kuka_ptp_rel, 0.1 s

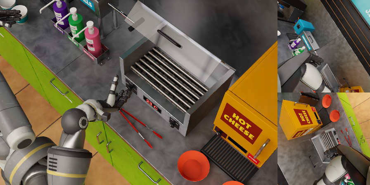R joints 42 126 17 120 -65 57 16, 429 -290 1499, 94 29 15, 22 -23 -95, 81, tips 13 -10 103, 18 89 104, 3 90 105, -11 90 102, -24 88 86. L joints 141 55 -46 126 -86 103 -11, 345 145 1528, 66 -75 -9, -66 -63 41, 81, tips 13 10 103, 18 -89 104, 3 -89 105, -11 -90 102, -24 -88 86. Torso joints 260. Camera 70 -737 2446, 35 36 -87, 70 -71 -1

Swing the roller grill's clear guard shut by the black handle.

R: PTP_REL {A1 -3.06, A2 0.79, A3 0.25, A4 -1.21, A5 3.84, A6 -5.43, A7 7.16}
L: PTP_REL {A1 -0.12, A2 0.07, A3 -0.02, A4 0.15, A5 0.01, A6 -0.07, A7 0.08}
